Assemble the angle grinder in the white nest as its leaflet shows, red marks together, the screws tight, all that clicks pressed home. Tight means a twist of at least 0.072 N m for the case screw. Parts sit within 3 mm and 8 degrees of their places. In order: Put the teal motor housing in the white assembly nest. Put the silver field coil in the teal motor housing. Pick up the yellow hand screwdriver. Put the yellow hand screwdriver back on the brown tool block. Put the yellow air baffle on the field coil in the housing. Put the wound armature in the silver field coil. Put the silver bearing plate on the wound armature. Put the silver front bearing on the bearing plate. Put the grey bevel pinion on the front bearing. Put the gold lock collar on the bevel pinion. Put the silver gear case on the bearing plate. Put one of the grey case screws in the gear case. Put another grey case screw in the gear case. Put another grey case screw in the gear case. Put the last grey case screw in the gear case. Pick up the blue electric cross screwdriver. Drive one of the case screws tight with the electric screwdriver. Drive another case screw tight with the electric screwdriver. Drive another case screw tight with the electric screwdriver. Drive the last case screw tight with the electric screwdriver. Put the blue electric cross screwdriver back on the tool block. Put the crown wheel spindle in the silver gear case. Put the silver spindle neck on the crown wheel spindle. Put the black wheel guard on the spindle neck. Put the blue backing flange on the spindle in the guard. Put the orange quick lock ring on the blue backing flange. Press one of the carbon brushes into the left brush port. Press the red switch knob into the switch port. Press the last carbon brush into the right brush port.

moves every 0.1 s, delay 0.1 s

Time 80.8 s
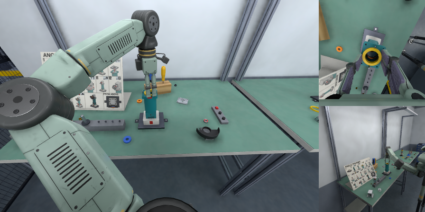C539 R491571363500600500531500405050e443540292 E509539

hold
hold
hold
hold
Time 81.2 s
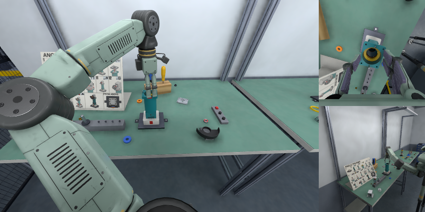C539 R491571363500600500531500405064e443540292 E509539

hold
hold
R500494500
R500484500
R493483500501500498500
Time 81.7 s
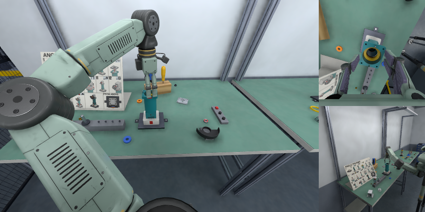C539 R491570363500600500531500405066e444539292 E509539

R483490501504499495500
R472496502508498492500
R465497503511497490500
R460499506514495488500
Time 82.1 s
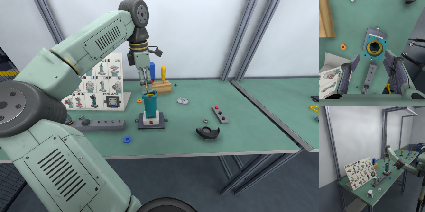C539 R484565363507600507533504406066e439540287 E509539

R453502510517493485500
R452506513517491483500
R454511516515490482500
R461514516511491483500
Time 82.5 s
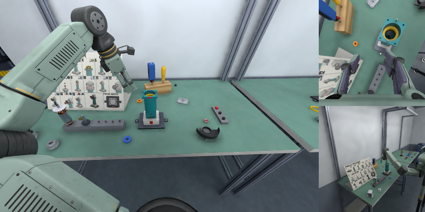C539 R465565367525591531545518412066e426554273 E509539

R468515513506493484500
R479511508503495489500
R491505503
hold
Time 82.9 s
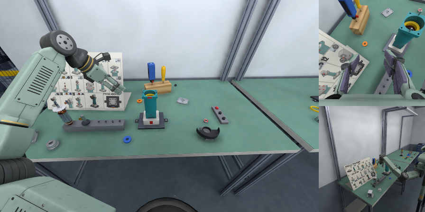C539 R451571372541579545558516420066e421569267 E509539

hold
hold
B497502500
B487506500
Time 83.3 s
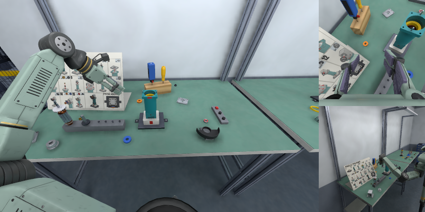C539 R450571372541579545558516420066e420570267 E509539

B474512500
B462518501
B453523501
B447526501
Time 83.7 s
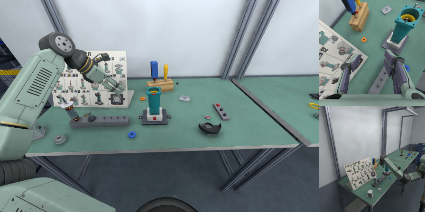C539 R450571372540580545558516420066e420569267 E509539

B445527500
B447526500
B453523500
B462518501
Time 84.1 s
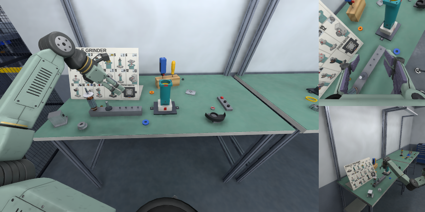C539 R450571372541579545558516420066e421569267 E509539

B473513501
B486507500
hold
hold
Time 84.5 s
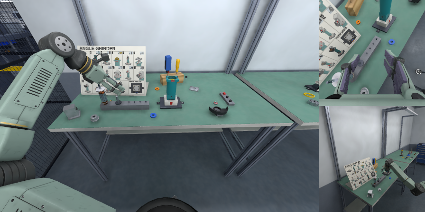C539 R450571372541579546558516420066e421570268 E509539

hold
hold
hold
hold
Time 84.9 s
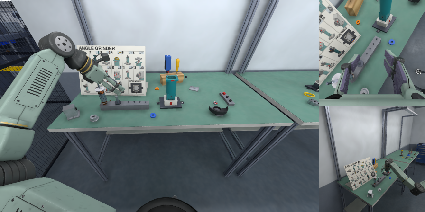C539 R450571372541579545558516420066e420569267 E509539

hold
R487500500502498494464
R473500500504496488500
R460501501506495483500
R453501503508495481500
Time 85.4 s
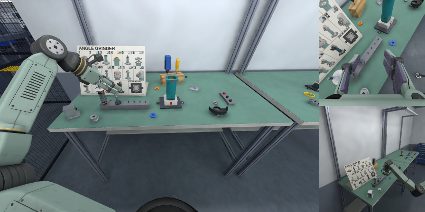C539 R445571372546574549562513423062e419573265 E509539

R449502507511494479500
R450504511512495479500
R456506515512496481500
R463508518511496484500
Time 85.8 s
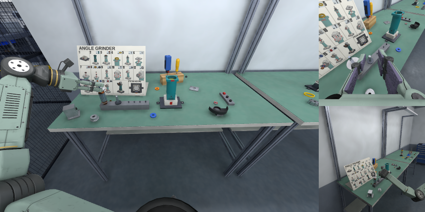C539 R423572375561549562570504429030e419587265 E509539

R474509518509497488500
R483507515507498492500
R491504509504498496500
hold
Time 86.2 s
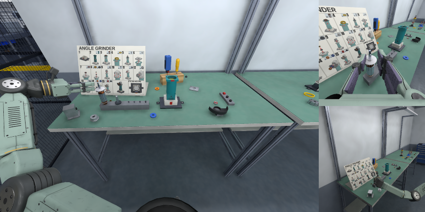C539 R410576382566527571573500432030e422594272 E509539

hold
R500500500500500500500
hold
hold
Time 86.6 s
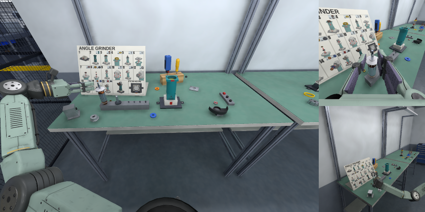C539 R410576382565526571574500433030e421594272 E509539

R509503508
R516506515
R518507517
R514505514
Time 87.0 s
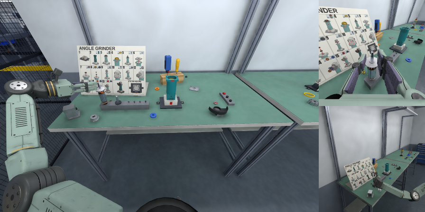C539 R413577385565526571574500432030e422595274 E509539

R507503508
hold
R500500500
hold
